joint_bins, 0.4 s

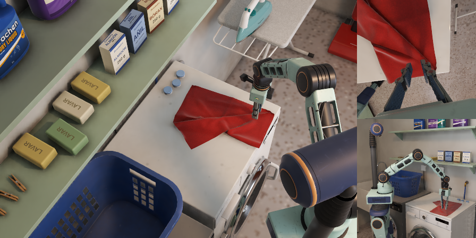R joints 5 52 10 86 -12 43 -42, 594 15 914, 0 0 -100, 79 -61 0, 28. Torso joints 458. Camera -382 515 2478, 55 -9 -83, -23 -97 -4

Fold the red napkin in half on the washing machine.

99 122 132 137 124 125 144 52 128
